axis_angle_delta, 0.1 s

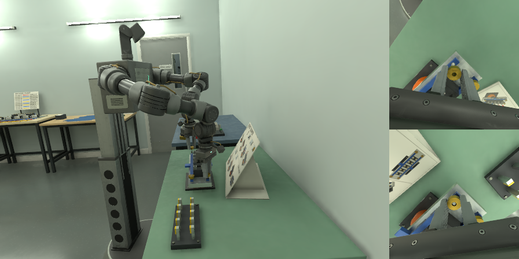R 520 -335 118, 0 0 -100, -37 -93 0, 24. L 392 -11 142, 0 1 -100, 74 68 1, 25. Base. Camera 645 -1278 552, -17 96 -23, 98 16 -6

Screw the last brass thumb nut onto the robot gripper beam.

right position: 0.0 0.1 0.0; rotation: 0.93 -0.23 0.28 0.1; gripper: 0.0
left position: 0.0 0.0 -0.4; rotation: -0.99 0.15 0.06 0.5; gripper: 0.0
